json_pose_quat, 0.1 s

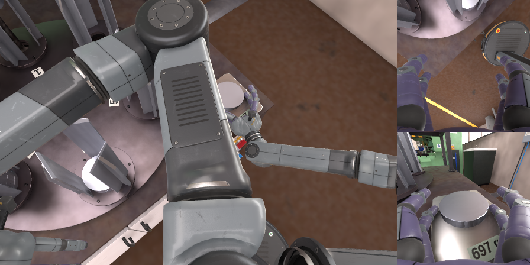R 658 134 40, 90 42 -13, 42 -91 0, 143, tips 22 -81 176, 22 81 176, -22 70 178, -22 -72 178. L 78 573 322, 0 0 -100, 0 -100 0, 151, tips 22 88 176, 22 -88 176, -22 -88 176, -22 88 176. Camera 127 274 933, 38 -2 -92, 8 -100 6
{"right": {"position": [0.658, 0.134, 0.040], "rotation": [0.142, -0.732, -0.162, -0.646], "gripper": 0.143, "thumb": [0.022, -0.081, 0.176], "index": [0.022, 0.081, 0.176], "middle": [-0.022, 0.070, 0.178], "ring": [-0.022, -0.072, 0.178]}, "left": {"position": [0.078, 0.573, 0.322], "rotation": [0.000, 1.000, 0.000, 0.000], "gripper": 0.151, "thumb": [0.022, 0.088, 0.176], "index": [0.022, -0.088, 0.176], "middle": [-0.022, -0.088, 0.176], "ring": [-0.022, 0.088, 0.176]}}

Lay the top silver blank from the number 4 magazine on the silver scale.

{"right": {"position": [0.644, 0.128, 0.045], "rotation": [0.143, -0.732, -0.162, -0.646], "middle": [-0.022, 0.080, 0.176], "ring": [-0.022, -0.081, 0.176]}, "left": {"position": [0.077, 0.573, 0.322]}}
